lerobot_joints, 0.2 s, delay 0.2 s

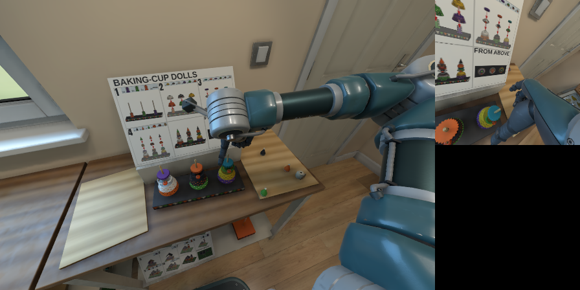R joints 121 48 -104 132 -102 101 -54, 444 -144 952, 7 8 -99, 71 -70 0, 72, tips 15 -13 123, 15 106 123, 6 44 74, -10 40 66, -21 39 60. Torso joints 555. Base. Head -14 43. Camera 133 -24 1282, 71 -18 -68, -25 -97 0
{"j1.pos": 120.7, "j2.pos": 47.9, "j3.pos": -104.4, "j4.pos": 132.1, "j5.pos": -102.4, "j6.pos": 100.6, "j7.pos": -54.2, "grip.pos": 75, "thumb_x.pos": 15.2, "thumb_y.pos": -12.7, "thumb_z.pos": 122.8, "index_x.pos": 14.8, "index_y.pos": 105.6, "index_z.pos": 123.3, "middle_x.pos": 6.3, "middle_y.pos": 43.7, "middle_z.pos": 74.1, "ring_x.pos": -9.6, "ring_y.pos": 40.4, "ring_z.pos": 65.6, "little_x.pos": -21.1, "little_y.pos": 38.7, "little_z.pos": 59.6, "t1.pos": 555.3, "forward.pos": 0.0, "left.pos": 0.0, "turn_left.pos": 0.0, "pan.pos": -14.4, "tilt.pos": 43.1}

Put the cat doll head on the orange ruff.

{"j1.pos": 120.7, "j2.pos": 51.6, "j3.pos": -104.8, "j4.pos": 132.8, "j5.pos": -104.6, "j6.pos": 99.0, "j7.pos": -58.2, "grip.pos": 66, "thumb_x.pos": 15.3, "thumb_y.pos": -7.4, "thumb_z.pos": 123.9, "index_x.pos": 14.8, "index_y.pos": 95.6, "index_z.pos": 125.3, "middle_x.pos": 6.3, "middle_y.pos": 43.8, "middle_z.pos": 73.8, "ring_x.pos": -9.7, "ring_y.pos": 40.4, "ring_z.pos": 65.4, "little_x.pos": -21.0, "little_y.pos": 38.8, "little_z.pos": 59.7, "t1.pos": 555.3, "forward.pos": 0.0, "left.pos": -0.2, "turn_left.pos": 0.0, "pan.pos": -14.4, "tilt.pos": 43.1}
